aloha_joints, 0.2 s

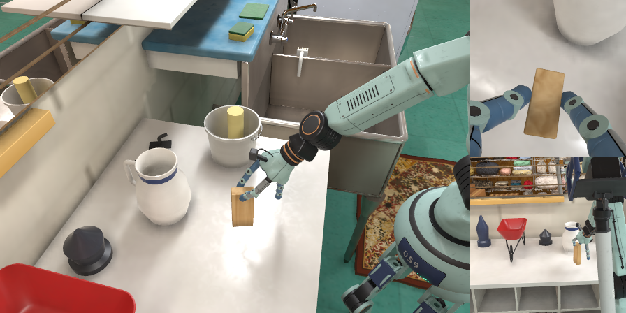R joints 39 11 118 77 13 26, 461 -325 138, 61 -29 -74, -62 -75 -22, 89, tips 0 -25 151, 13 14 155, -98 56 126. Torso joints 280. Camera 783 177 832, -36 -63 -69, -86 51 -1
[0.681, 0.197, 2.057, 1.339, 0.226, 0.455, 0.63, 0.000, -0.025, 0.151, 0.013, 0.014, 0.155, -0.098, 0.056, 0.126, 0.280]

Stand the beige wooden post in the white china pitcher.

[0.680, 0.184, 2.043, 1.232, 0.233, 0.566, 0.52, 0.000, -0.016, 0.148, 0.012, 0.012, 0.155, -0.098, 0.056, 0.126, 0.280]
